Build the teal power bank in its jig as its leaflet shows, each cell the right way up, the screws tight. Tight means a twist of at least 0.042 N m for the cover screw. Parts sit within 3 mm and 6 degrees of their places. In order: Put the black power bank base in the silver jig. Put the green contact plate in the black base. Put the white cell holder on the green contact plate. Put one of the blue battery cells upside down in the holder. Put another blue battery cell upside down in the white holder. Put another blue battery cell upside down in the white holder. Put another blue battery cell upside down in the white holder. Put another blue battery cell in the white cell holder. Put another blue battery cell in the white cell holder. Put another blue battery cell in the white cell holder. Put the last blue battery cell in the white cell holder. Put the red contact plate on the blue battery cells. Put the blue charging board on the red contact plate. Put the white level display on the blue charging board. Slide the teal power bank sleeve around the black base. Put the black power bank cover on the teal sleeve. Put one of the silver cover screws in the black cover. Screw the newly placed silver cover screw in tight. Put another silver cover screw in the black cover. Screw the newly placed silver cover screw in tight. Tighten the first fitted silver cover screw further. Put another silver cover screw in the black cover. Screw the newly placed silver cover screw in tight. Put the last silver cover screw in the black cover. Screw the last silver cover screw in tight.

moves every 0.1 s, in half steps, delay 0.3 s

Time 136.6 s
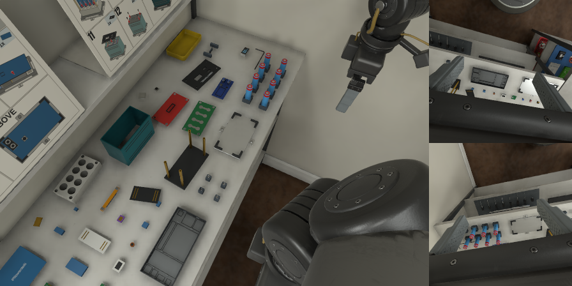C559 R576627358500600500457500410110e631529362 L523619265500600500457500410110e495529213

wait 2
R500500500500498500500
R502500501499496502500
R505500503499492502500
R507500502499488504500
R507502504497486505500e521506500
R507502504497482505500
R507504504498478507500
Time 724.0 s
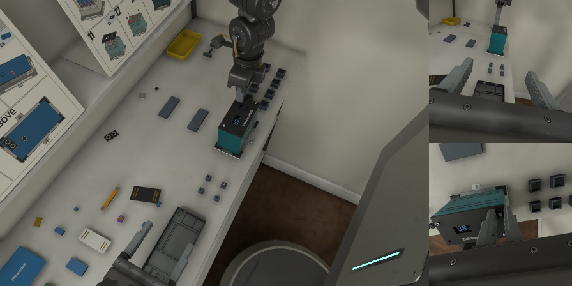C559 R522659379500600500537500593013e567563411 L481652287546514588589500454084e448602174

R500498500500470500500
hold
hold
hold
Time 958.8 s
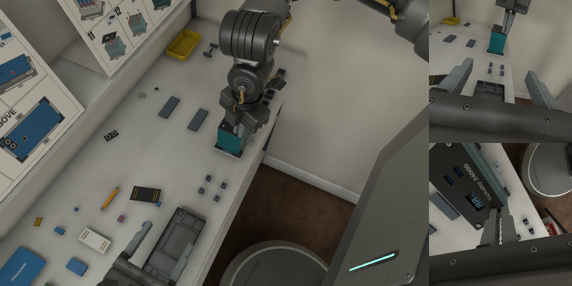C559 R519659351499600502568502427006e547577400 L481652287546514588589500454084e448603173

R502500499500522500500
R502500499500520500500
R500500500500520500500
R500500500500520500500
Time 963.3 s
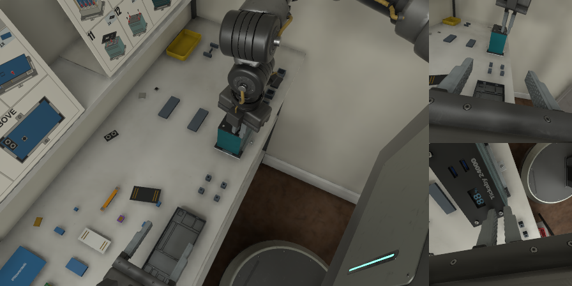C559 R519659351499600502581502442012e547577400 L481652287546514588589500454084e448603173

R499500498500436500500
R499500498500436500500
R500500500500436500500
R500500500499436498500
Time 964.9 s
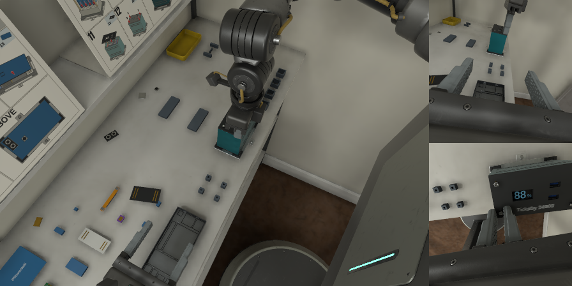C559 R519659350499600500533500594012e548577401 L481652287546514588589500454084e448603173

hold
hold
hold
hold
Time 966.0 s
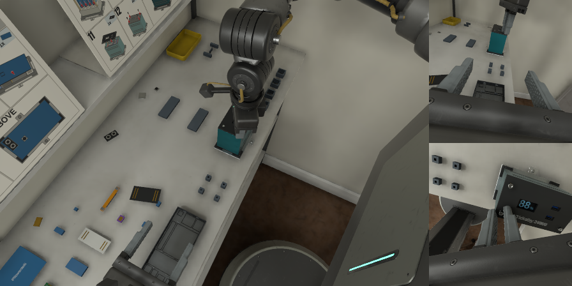C559 R519659351499600500495500600012e548577401 L481652287546514588589500454084e448603173

hold
hold
hold
hold
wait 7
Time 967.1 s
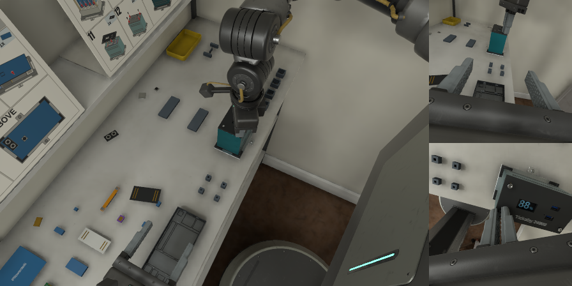C559 R519659351499600500495500600005e548577401 L481652287546514588589500454084e448603173

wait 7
R500500500500510500500
R500500500500540500500
R500500500500568500500
R500500500501574502500
R500500500501556502500
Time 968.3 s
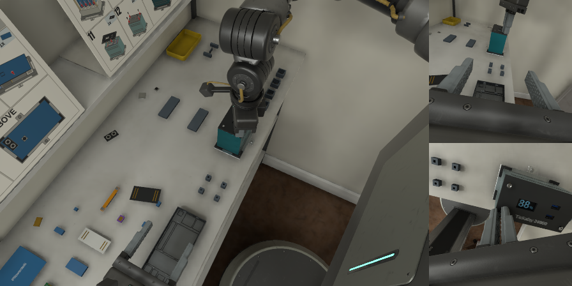C559 R519659351499600500501500600005e548577401 L481652287546514588589500454084e448603173

R500500500500538500500
R500500500500528500500
R500500500500528500500
R502500499500528500500
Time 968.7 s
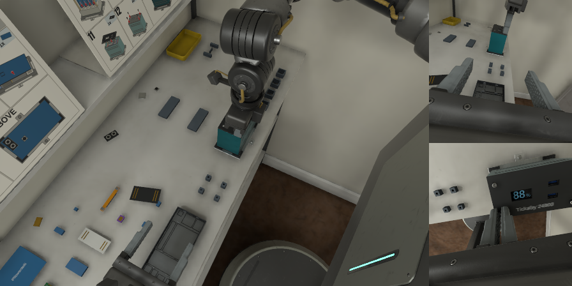C559 R519659351499600501545500589005e548578401 L481652287546514588589500454084e448603173

R502500499500528500500
R501500498500528500500
R500500500500526500500
R500500500498532501500
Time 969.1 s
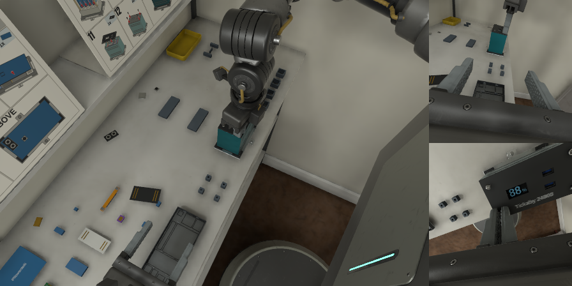C559 R519659351499600501562500579005e548578401 L481652287546514588589500454084e448603173

R500500500499554502500
R500500500501572502500
R500500500500580500500
R500500500500582500500
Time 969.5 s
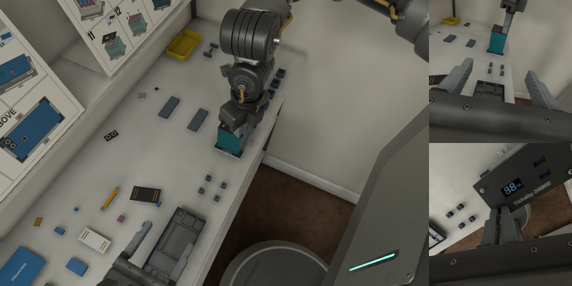C559 R519659351499600501578501562006e548578401 L481652287546514588589500454084e448603173

R500500500499584502500
R500500500499584502500
R499500498499582502500
R500500500500582500500
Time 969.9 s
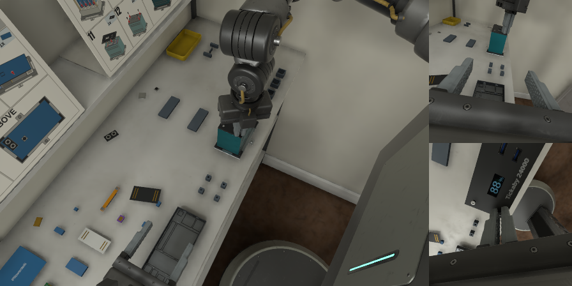C559 R519659351499600502600501509005e547578400 L481652287546514588589500454084e448603173

R500500500500576500500
R500500500500558500500
R500500500501538502500
R500500500501528502500
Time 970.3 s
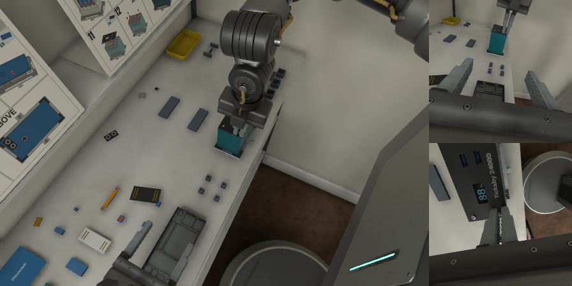C559 R519659351499600502588502452006e547577400 L481652287546514588589500454084e448603173

R500500500500526500500
R500500500500526500500
R500500500500528500500
R500500500500528500500
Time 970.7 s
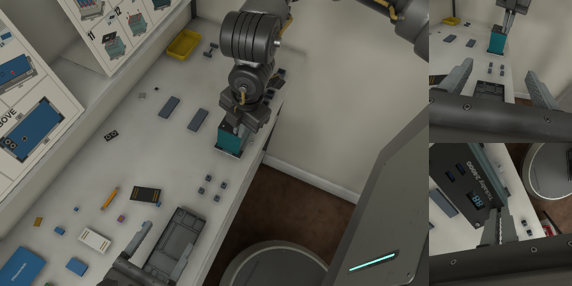C559 R519659351499600503570503429005e547577400 L481652287546514588589500454084e448603173

R502500499498526501500
R502500499499532502500
R500500500501554502500
R500500500500572500500
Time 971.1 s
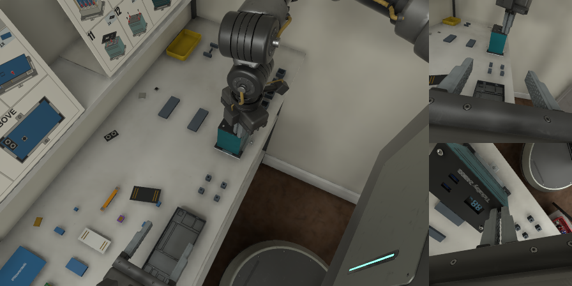C559 R519659351500600503555502416005e546577400 L481652287546514588589500454084e448603173

R500500500500570500500
R500500500500542500500
R500500500500516500500
hold
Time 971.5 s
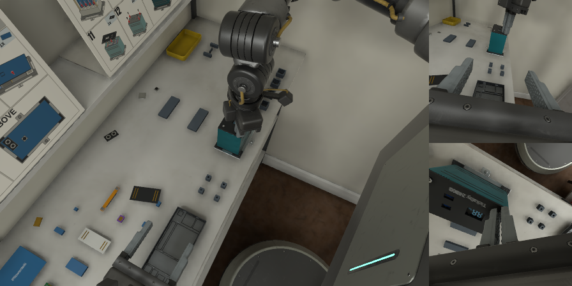C559 R519659351500600502517502401006e546577400 L481652287546514588589500454084e448603173

hold
R500500500500500500515
R500500500500500500506
hold
hold
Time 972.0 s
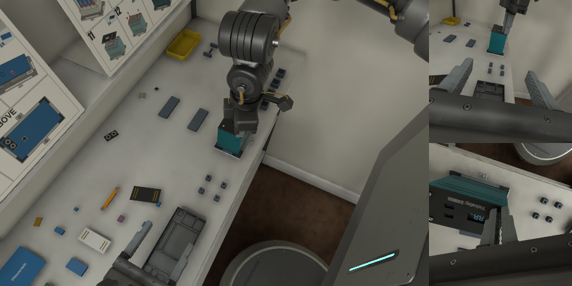C559 R519659351500600502504502400006e546577400 L481652287546514588589500454084e448603173

hold
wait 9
R500500500500492500500
R500500500500470500500
R500500500500448500500
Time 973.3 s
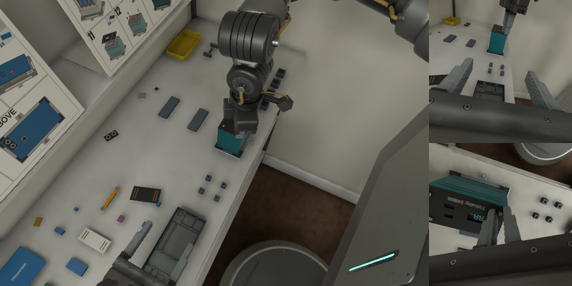C559 R519659351500600502504502400012e546577400 L481652287546514588589500454084e448603173

R500500500500436500500
R500500500501434498500
R500500500501436498500
R500498500500436500500
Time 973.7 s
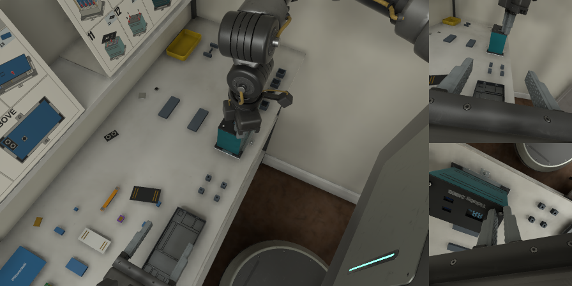C559 R519659351500600502524502403012e546577400 L481652287546514588589500454084e448603173

R500500500500438500500
R500500500500438500500
R500500500500436500500
R500500500500436500500
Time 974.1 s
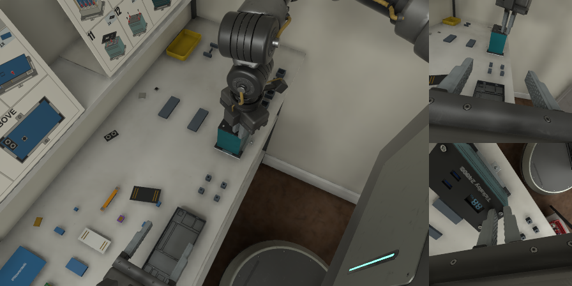C559 R519659351500600503566502425012e546577400 L481652287546514588589500454084e448603173

R500500500501436498500
R500500500501436498500
R500500500500436500500
R502500499500436500500
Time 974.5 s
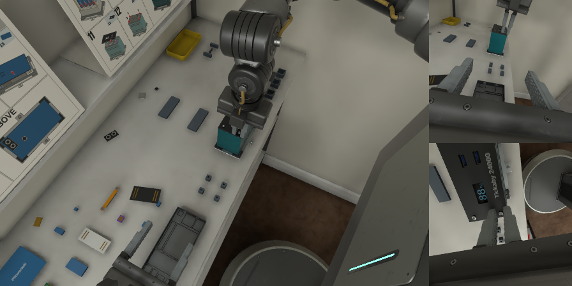C559 R519659351499600502592502461012e547577400 L481652287546514588589500454084e448603173

R502498501500436500500
R500498500500436500500
R500500500502436499500
R500500500501436498500
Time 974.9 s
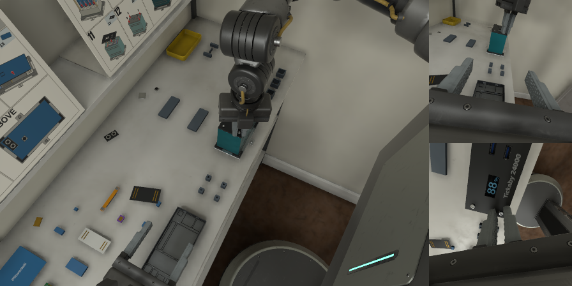C559 R519659351498600502600501507012e547577400 L481652287546514588589500454084e448603173

R500500500499436498500
R498500501500438500500
R500500500500436500500
R501500498500436500500
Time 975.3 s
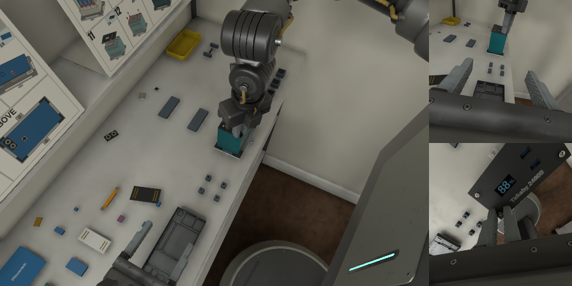C559 R519659351498600502586500552012e547577400 L481652287546514588589500454084e448603173

R501500498500436500500
R500500500502436499500
R500500500501436498500
R500500500499436498500
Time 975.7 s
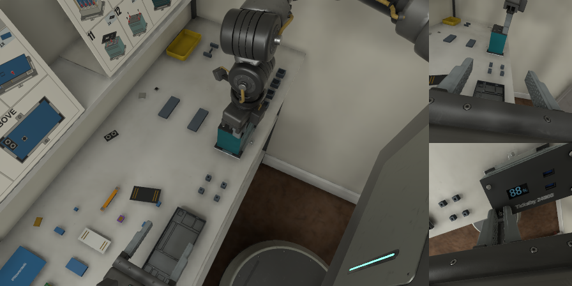C559 R519659351498600501554500584012e548577401 L481652287546514588589500454084e448603173

R500500500500444500500
R500500500500468500500
hold
R500500500500498500500
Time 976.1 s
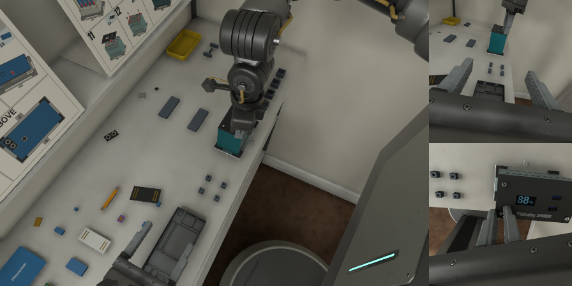C559 R519659350499600501510500599012e548577401 L481652287546514588589500454084e448603173

hold
hold
hold
hold
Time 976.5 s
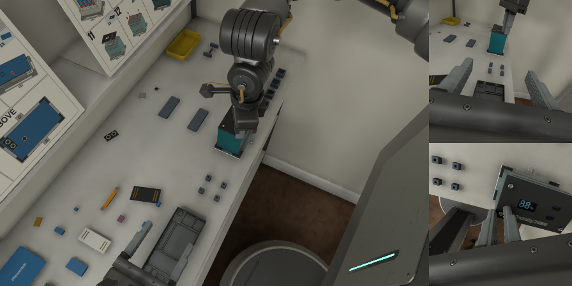C559 R519659350499600500495499600012e548577401 L481652287546514588589500454084e448603173

R501498502500500500489
hold
R500500500
hold
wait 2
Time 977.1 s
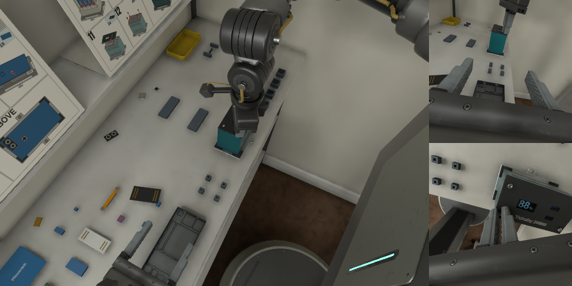C559 R519659351499600500495500600006e548577401 L481652287546514588589500454084e448603173

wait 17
R500500500500510500500
R500500500500536500500
R500500500501560502500
R500500500501570502500
R500500500500572500500
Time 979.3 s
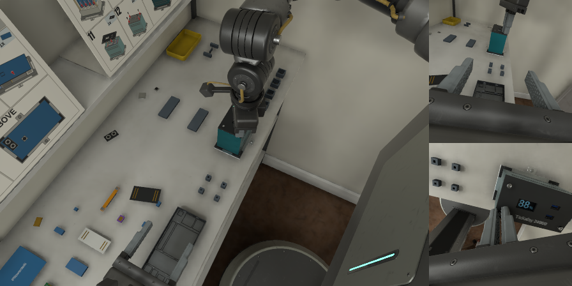C559 R519659351499600501501500600006e548577401 L481652287546514588589500454084e448603173

R500500500498572501500
R500500500499572502500
R502500499501572502500
R502500499500572500500
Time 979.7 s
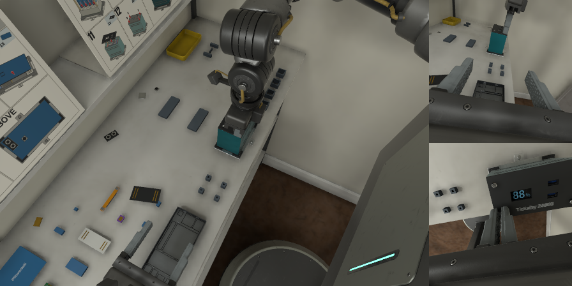C559 R519659351499600501549500587005e548578401 L481652287546514588589500454084e448603173

R500500500500482500500
hold
hold
hold
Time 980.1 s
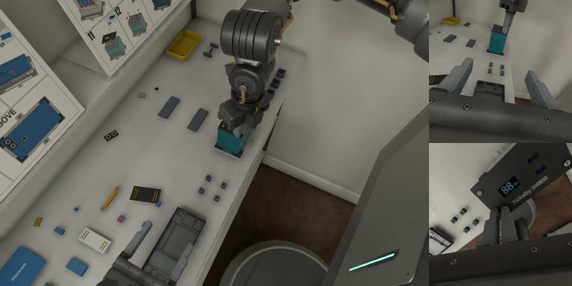C559 R519659351498600502583500556006e548578401 L481652287546514588589500454084e448603173

hold
R500500500500500500514
R500500500500500500507
hold
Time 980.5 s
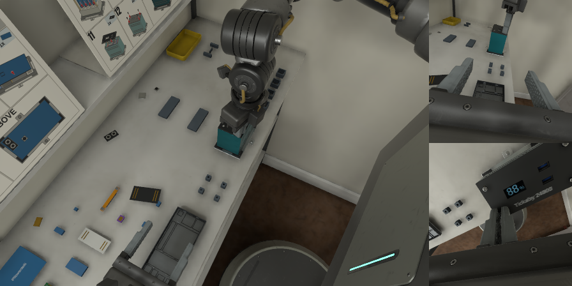C559 R519659351498600501568501573005e548578401 L481652287546514588589500454084e448603173

hold
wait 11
Re498490499
R500500500499500498500
Re495486497
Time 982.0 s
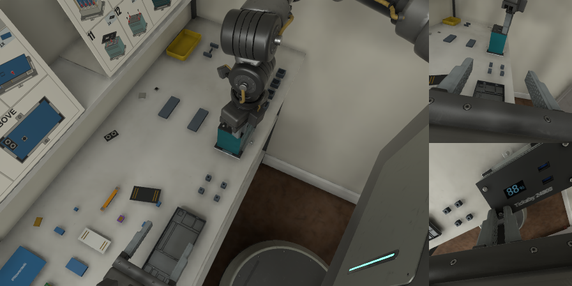C559 R519659351498600501569501573012e548578401 L481652287546514588589500454084e448603173

R502500499501500498500
hold
Re498492501
hold
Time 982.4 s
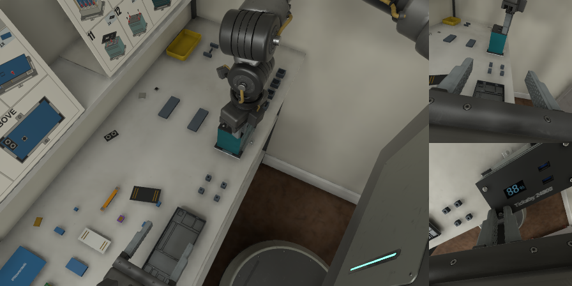C559 R519659351499600501568500573012e547576401 L481652287546514588589500454084e448602173

R501500502
hold
hold
hold
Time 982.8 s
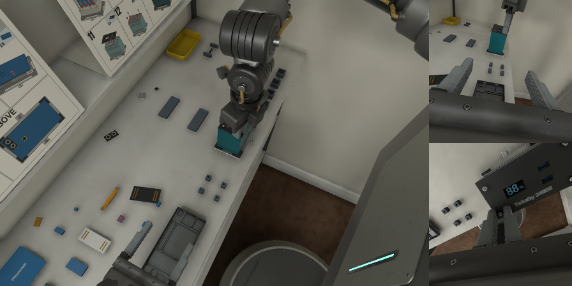C559 R519659351499600502568499573012e547574400 L481652287546514588589500454084e448603173

hold
R500500500500498500500
hold
R500500500500498500500
hold
R501498498
hold
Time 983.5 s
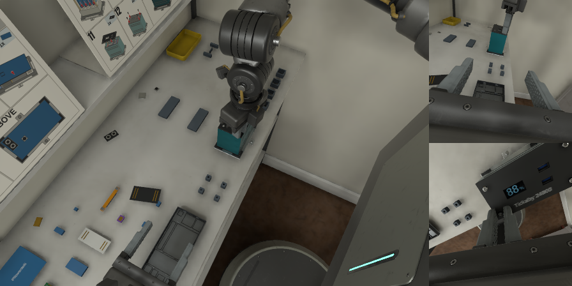C559 R519659351499600502568499574012e547574400 L481652287546514588589500454084e448603173

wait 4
R500500500500500500488
hold
hold
hold
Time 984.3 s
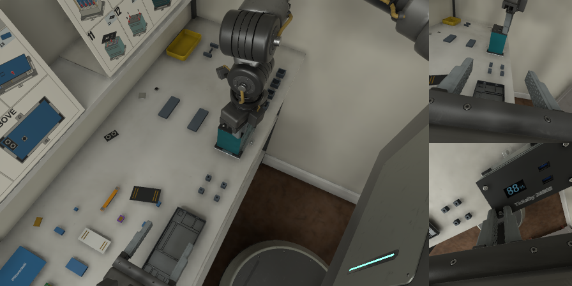C559 R519659351499600502567499574012e546574400 L481652287546514588589500454084e448603173

hold
hold
hold
hold
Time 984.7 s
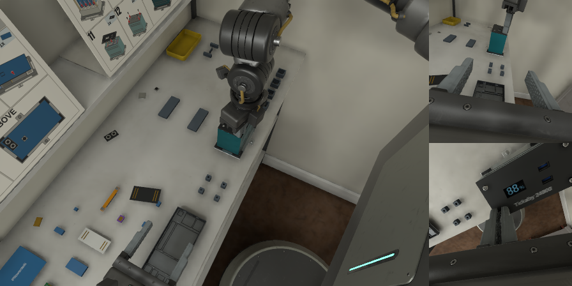C559 R519659351499600502567499574005e546574400 L481652287546514588589500454084e448603173

hold
hold
hold
hold
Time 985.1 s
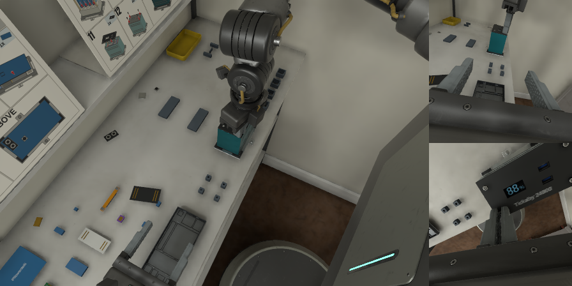C559 R519659351499600502567499574005e546574400 L481652287546514588589500454084e448603173

hold
hold
hold
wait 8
R500500500500504500500
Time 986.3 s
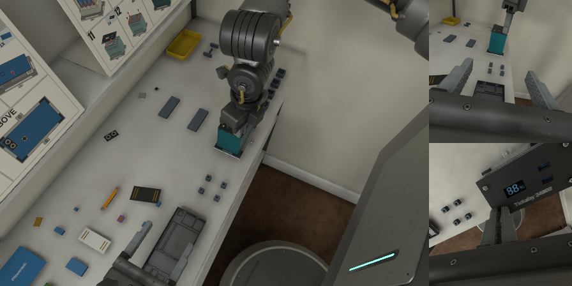C559 R519659351499600502567499574005e546574400 L481652287546514588589500454084e448603173

R500500500500514500500
R500500500500520500500
R500500500498522501500
R500500500498522501500
R500500500500524500500
R500500500500520500500
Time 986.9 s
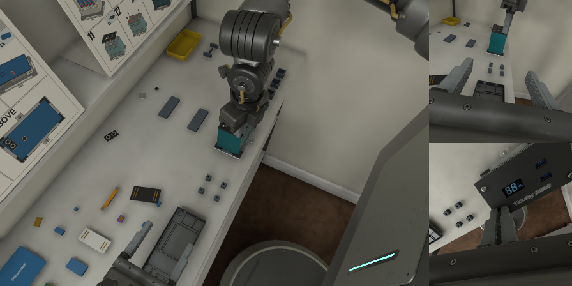C559 R519659351500600502573499568005e546574400 L481652287546514588589500454084e448603173

R500500500500514500500
R500500500500508500500
R500500500500508500500
R500500500500508500500
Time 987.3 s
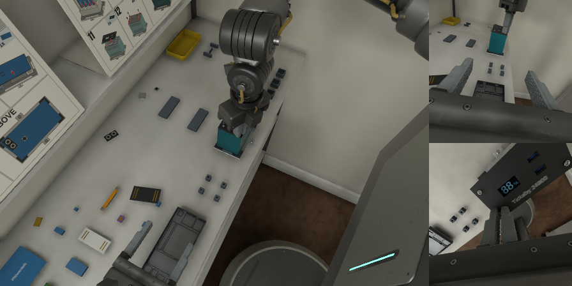C559 R519659351500600501583500556005e547575400 L481652287546514588589500454084e448603173

R500500500500508500500
R500500500500506500500
R500500500500506500500
R500500500500508500500
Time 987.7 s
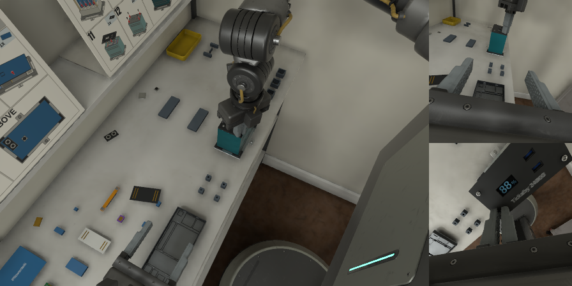C559 R519659351500600501586500551006e547575400 L481652287546514588589500454084e448603173

R500500500500512500500
R500500500500516500500
R499500498500520500500
R499500498500522500500
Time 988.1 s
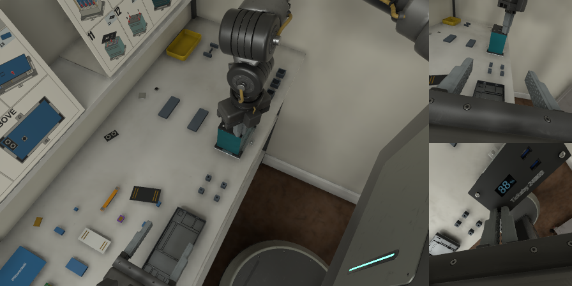C559 R519659351500600501589500546006e547575400 L481652287546514588589500454084e448603173

R499500498500522500500
R500500500500524500500
R500500500501524502500
R500500500501522502500
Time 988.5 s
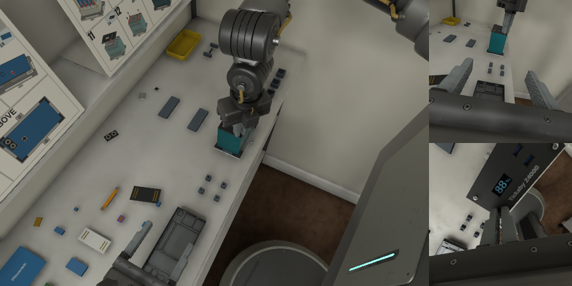C559 R519659351500600501594500534006e547575400 L481652287546514588589500454084e448603173

R500500500500522500500
R500500500500522500500
R500500500500522500500
R500500500500520500500
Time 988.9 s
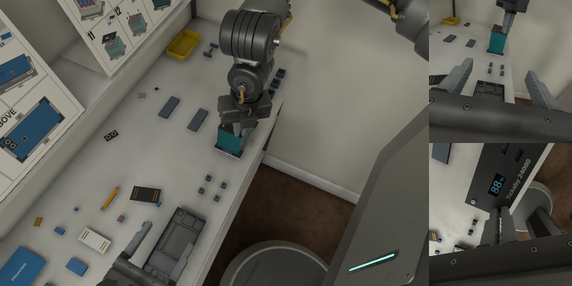C559 R519659351499600502598500518006e547576400 L481652287546514588589500454084e448603173

R500500500498522501500
R500500500499522502500
R500500500501522502500
R500500500500516500500
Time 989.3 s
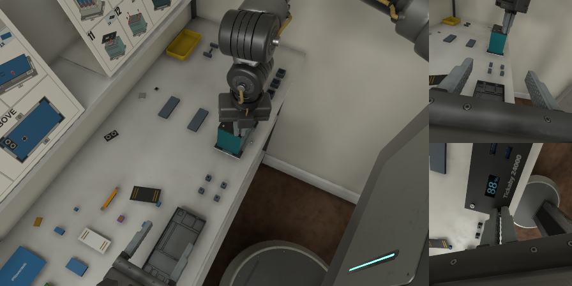C559 R519659351500600502600500502005e547576400 L481652287546514588589500454084e448603173

hold
R500500500500502500500
hold
hold
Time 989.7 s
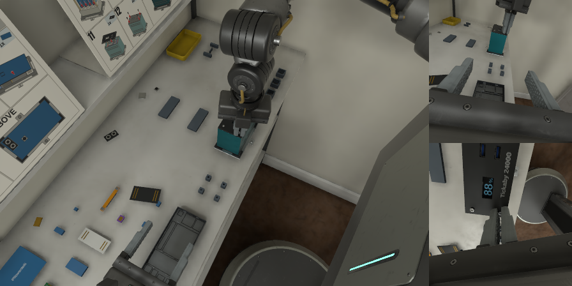C559 R519659351499600501599501487005e547576400 L481652287546514588589500454084e448603173

R500500500500500500514
R500500500500500500507
hold
hold
hold
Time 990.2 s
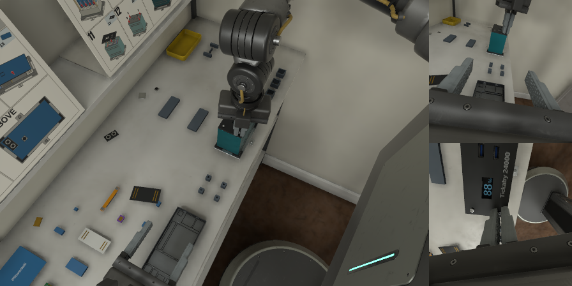C559 R519659351500600501599501486005e547576400 L481652287546514588589500454084e448603173

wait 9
R501502502
Re498490499
hold
hold
hold
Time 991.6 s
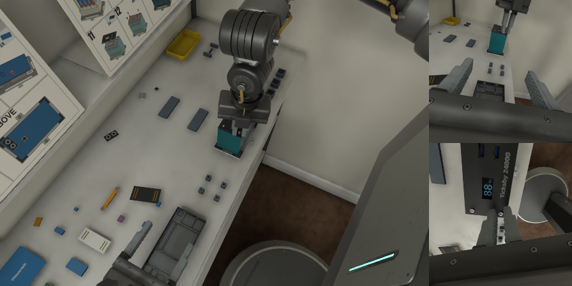C559 R519659351500600501599501486012e547576400 L481652287546514588589500454084e448603173

R502500499500500500488
hold
hold
R500500500
hold
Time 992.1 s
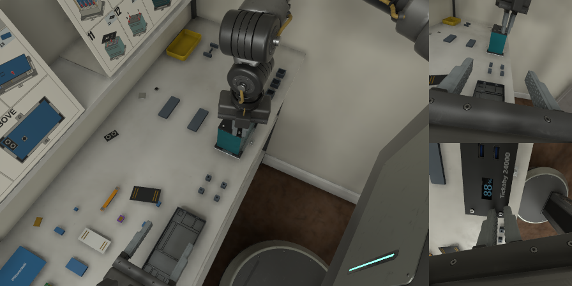C559 R519659351500600501599501486012e547575400 L481652287546514588589500454084e448603173

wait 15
R500500500500506500500
R500500500500520500500
R500500500500530500500
R500500500500500500500
hold
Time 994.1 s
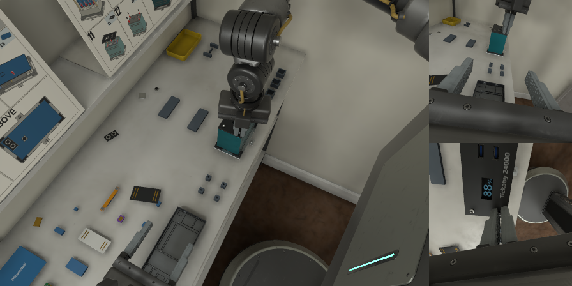C559 R519659351500600501599501484005e547575400 L481652287546514588589500454084e448603173

hold
hold
hold
R500500500500500500514
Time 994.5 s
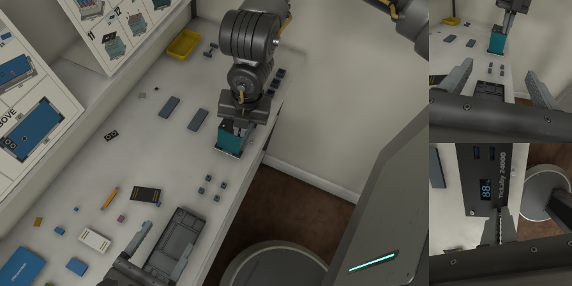C559 R519659351500600502598501480005e547575400 L481652287546514588589500454084e448603173

R500500500500500500507
hold
hold
hold
hold
